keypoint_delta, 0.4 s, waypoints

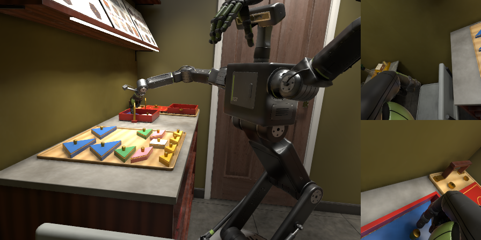R -312 290 1519, -14 99 3, -40 -8 91, 13, tips 15 26 124, 16 65 125, 6 44 74, -10 40 66, -22 39 59. L 135 -80 634, 0 100 0, 93 0 38, 96, tips 15 12 123, 21 -106 124, 4 -106 125, -13 -107 122, -28 -104 102. Base. Camera 1196, 1 22 98, 100 -4 0

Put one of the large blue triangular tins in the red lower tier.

R495486505509498483504502491t500499501i499502500m500500501r500500500l500500500 L500500500499500500499500500 B500500500
